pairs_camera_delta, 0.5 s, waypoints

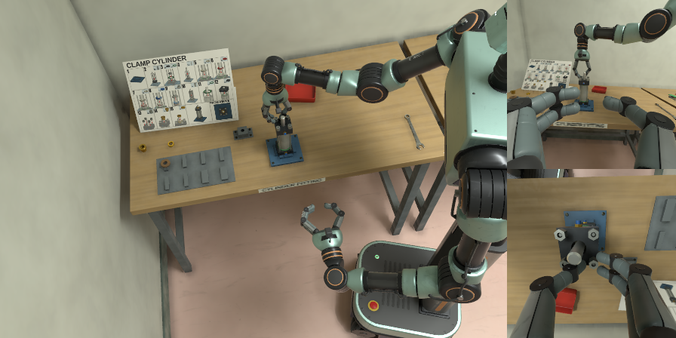R 85 -190 1640, 9 54 84, -98 20 -2, 15, tips 0 -17 146, 12 15 147, -12 15 147. L 202 110 1387, -17 -87 46, 98 -19 1, 29, tips 0 24 129, 12 -23 131, -12 -23 131. Base. Camera 2317, -9 -54 -84

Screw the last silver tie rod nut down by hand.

R: position x=-1 y=-2 z=+1 rotation rx=-4.4 ry=-26.2 rz=-40.6 grip=-1 thumb thumb_x=+0 thumb_y=+0 thumb_z=+0 index index_x=+0 index_y=+1 index_z=+0 middle middle_x=+0 middle_y=+0 middle_z=+0 | L: position x=+0 y=+0 z=+0 grip=-1 thumb thumb_x=+0 thumb_y=+1 thumb_z=+0 index index_x=+0 index_y=+0 index_z=+0 middle middle_x=+0 middle_y=+0 middle_z=+0 | base forward=+0 left=+0 turn_left=+0.0
